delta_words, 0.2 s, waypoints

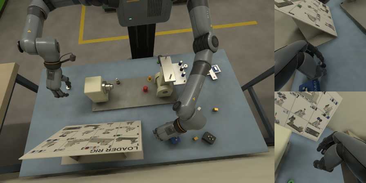R -394 608 279, 0 100 0, -24 0 -97, 29, tips 17 24 124, 26 69 125, 6 70 125, -13 40 66. L 84 734 84, -6 100 -1, 92 6 40, 13, tips 17 -26 124, 25 -67 125, 6 -44 74, -13 -40 67. Base. Camera 752, -5 92 40, 100 5 0

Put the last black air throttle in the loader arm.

R open 1t500500500m500500500r500500500 L down 1 near 1 tipaway 0 open 1t500500500i500500500m500500500r500500500
